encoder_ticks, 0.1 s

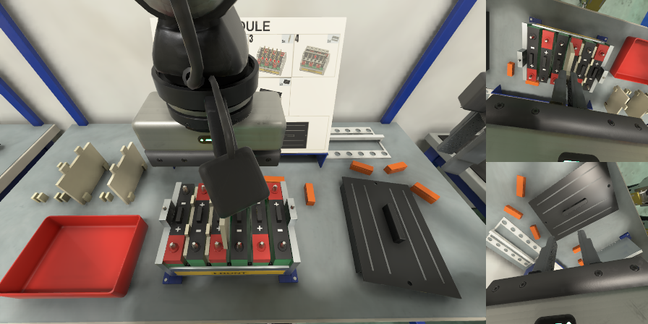R joints 128 79 -107 125 -73 103 -17, 320 -320 216, 0 0 -100, -90 44 0, 36. L joints 135 19 -102 125 -51 72 95, 250 25 227, 0 1 -100, -1 100 1, 5. Torso joints 411. Base. Head 0 49. Camera 118 0 431, 66 0 -75, 0 -100 0
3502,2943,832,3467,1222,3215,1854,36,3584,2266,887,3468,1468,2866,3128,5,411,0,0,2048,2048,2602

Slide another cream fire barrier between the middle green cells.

3502,2944,832,3467,1222,3215,1854,36,3579,2263,881,3473,1458,2855,3134,0,411,0,0,2048,2048,2602
